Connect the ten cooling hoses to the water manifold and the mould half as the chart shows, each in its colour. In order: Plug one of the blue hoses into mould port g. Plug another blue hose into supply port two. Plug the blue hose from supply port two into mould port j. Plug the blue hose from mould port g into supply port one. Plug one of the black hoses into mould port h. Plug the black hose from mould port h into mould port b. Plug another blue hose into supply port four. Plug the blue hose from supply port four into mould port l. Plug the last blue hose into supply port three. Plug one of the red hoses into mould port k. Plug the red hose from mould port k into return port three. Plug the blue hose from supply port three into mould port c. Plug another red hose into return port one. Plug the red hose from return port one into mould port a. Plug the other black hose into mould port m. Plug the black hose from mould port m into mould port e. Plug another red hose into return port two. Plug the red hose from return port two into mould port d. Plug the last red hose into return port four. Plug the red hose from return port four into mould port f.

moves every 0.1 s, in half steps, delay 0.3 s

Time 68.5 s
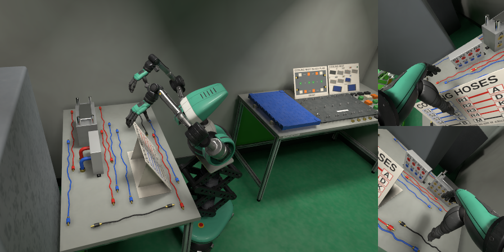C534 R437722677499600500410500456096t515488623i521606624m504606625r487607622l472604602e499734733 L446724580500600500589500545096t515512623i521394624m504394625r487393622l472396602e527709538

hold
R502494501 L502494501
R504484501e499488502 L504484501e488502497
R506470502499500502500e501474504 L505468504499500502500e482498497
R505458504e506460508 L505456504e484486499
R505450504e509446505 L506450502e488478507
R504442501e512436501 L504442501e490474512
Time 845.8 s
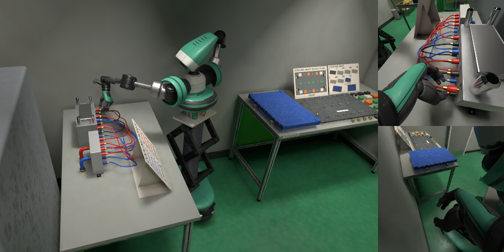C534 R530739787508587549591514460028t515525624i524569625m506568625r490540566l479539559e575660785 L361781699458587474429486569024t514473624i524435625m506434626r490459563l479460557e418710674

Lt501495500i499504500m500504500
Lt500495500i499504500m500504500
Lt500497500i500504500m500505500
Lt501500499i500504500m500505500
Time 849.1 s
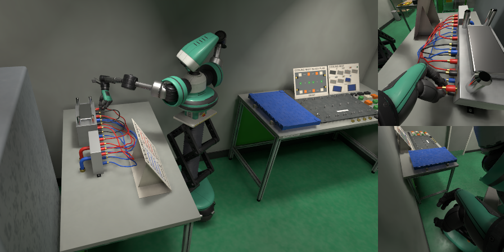C534 R531739787507587549591515460028t515525624i524569625m506568625r490540566l479539559e575660785 L360780699459587474429486569004t511467624i525449626m507448627r490458558l478459553e418711676

Lt504488497i497508497
Lt504487497m498510496r500499499l500500499
Lt505486496i497509497m498511495l500499499
Lt505485495i497510496r500499498l500499498
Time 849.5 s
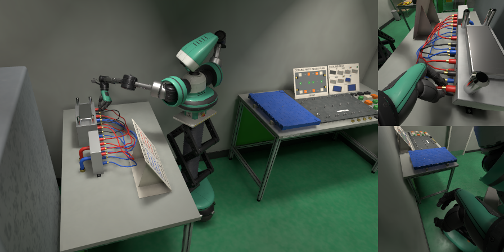C534 R531739787507587549591515460028t515525624i524569625m506568625r490540566l479539559e574660785 L359780698458587474429486569004t511467624i525449626m508447627r490459559l479460554e418712676

L495504496t505484495i497511496m498512494
L503504497
L506502500t505483495m498512494r500499498l500500499
L507502503
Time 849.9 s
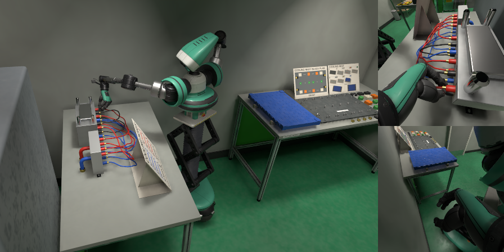C534 R531739787508587549591514460028t515525624i524569625m506568625r490540566l479539559e575660785 L359780698458587474429486569003t511467624i525451625m506448627r490458558l478459552e418712676

L507502503
hold
hold
L506500502
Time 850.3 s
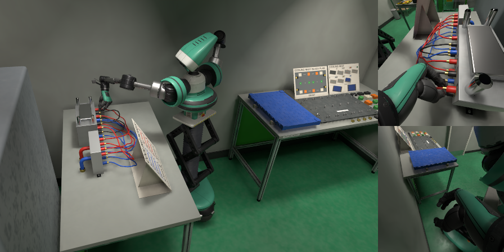C534 R530739787508587549591514460028t515525624i524569625m506568625r490540566l479539559e574660785 L360780698457587474429485569003t511468625i525452625m506449627r490457556l478459551e418710674

hold
Lt504490497i498500500m500502497r500501502l501500501
Lt504504499i500484502m501485499r500501503l501502503
Lt503514500i500473501m500479499r500502508l501502505
Lt502517500i500475500m499476498r500502507
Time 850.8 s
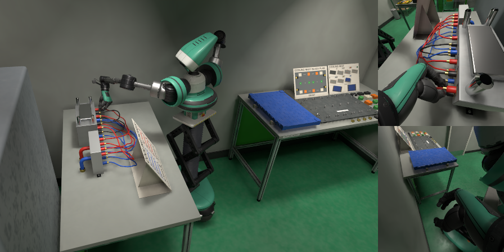C534 R530739787508587549591514460028t515525624i524569625m506568625r490540566l479539559e574660785 L360780698457587474429485569004t512469625i525452625m506449627r490457556l478459552e418710674

Li499483498
Lt500505500m500493500r500501503l500500502
Li499498499r500500502
Ll500500502
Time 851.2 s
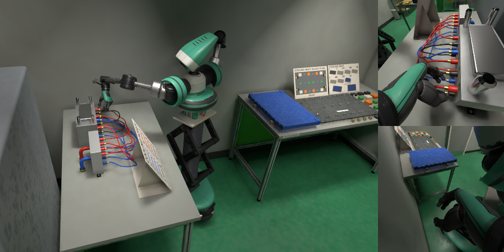C534 R531739787508587549591514460028t515525624i524569625m506568625r490540566l479539559e575660785 L361780699458587474429486569045t515484624i524424626m506424625r490460564l479461556e418710674

Ll500500502
L502496501
L506484500
L515470500
L529454492502500496500
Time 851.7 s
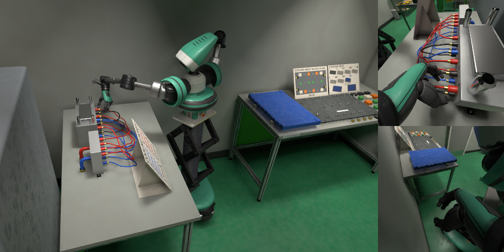C534 R530739787508587549591514460028t515525624i524569625m506568625r490540566l479539559e575660785 L361780699458587474429486569048t515485625i524422625m506422626r490460566l478461559e418710674

L544444483502500494500
L555442471506500492500e498448426
L564446461506500490500e500452420
L566448456505500487500
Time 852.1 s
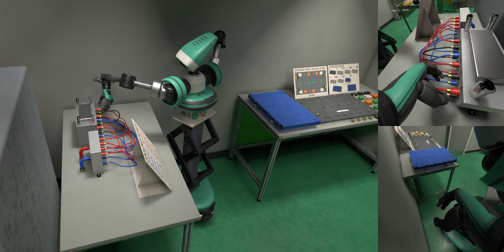C534 R530739787508587549591514460028t515525624i524569625m506568625r490540566l479539559e574660785 L365774698459588475429486569048t515485625i524422625m506422626r490460566l478461559e417703667

L566450456506500485500
L565446458508500486500
L566448456505500487500
L566448456505500487500e523476429
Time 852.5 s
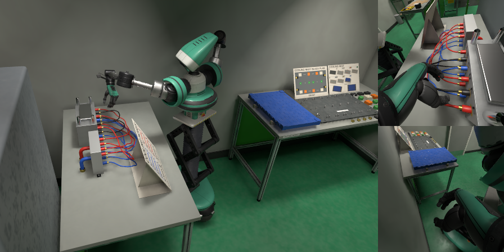C534 R530739787508587549591514460028t515525624i524569625m506568625r490540566l479539559e575660785 L378763690465591479428488569048t515485625i523422625m506422626r490460566l478461560e417695649

L563450457505500487500e529460440
L554458464505500489500e528462453
L539470475502500490500e522472468
L521486487
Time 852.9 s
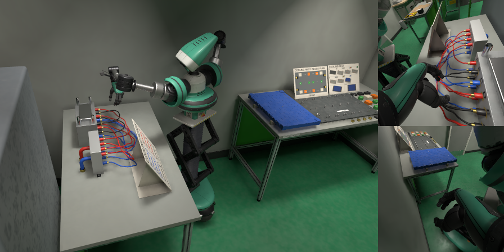C534 R530739787508587549591514460028t515525624i524569625m506568625r490540566l479539559e575660785 L391752682472595485428490569048t515484625i523422625m506422626r490460566l478461560e422690634

L506494496
hold
L500500500
hold
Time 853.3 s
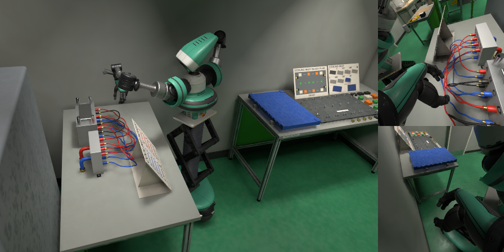C534 R530739787508587549591514460028t515525624i524569625m506568625r490540566l479539559e575660785 L398747677477596486428493569048t515484625i523422625m506422626r490460566l478461560e424687630

hold
hold
hold
hold
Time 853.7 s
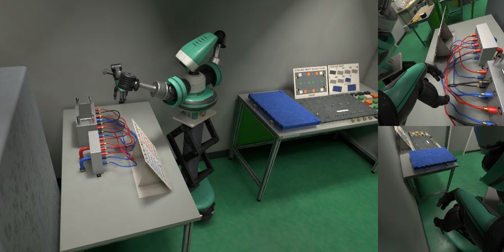C534 R530739787508587549591514460028t515525624i524569625m506568625r490540566l479539559e575660785 L398747677477596486428493569048t515484625i523422625m506422626r490460566l478461560e424687630

hold
hold
hold
hold
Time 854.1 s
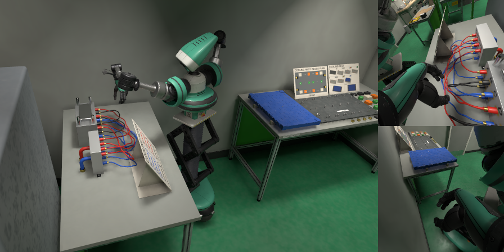C534 R530739787508587549591514460028t515525624i524569625m506568625r490540566l479539559e575660785 L398747677477596486428493569048t515484625i523422625m506422626r490460566l478461560e424687630

hold
hold
hold
hold
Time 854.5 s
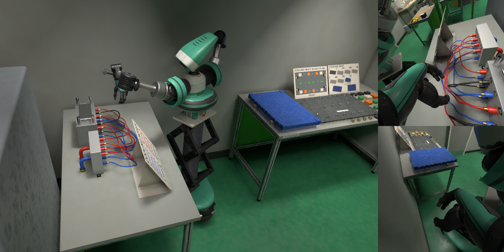C534 R530739787508587549591514460028t515525624i524569625m506568625r490540566l479539559e575660785 L398747677477596486428493569048t515484625i523422625m506422626r490460566l478461560e424687630

done
